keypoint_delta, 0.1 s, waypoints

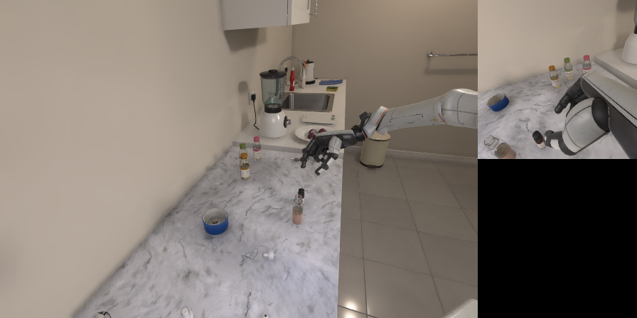R 243 483 770, -57 68 -46, -63 0 78, 25, tips 22 34 177, 21 99 178, 9 62 105, -14 57 94, -31 55 85. Camera 612, -3 49 87, 100 7 0

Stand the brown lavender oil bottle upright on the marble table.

R515547506499478478489478482t500500500i501500500m500500500r500500499l500500500
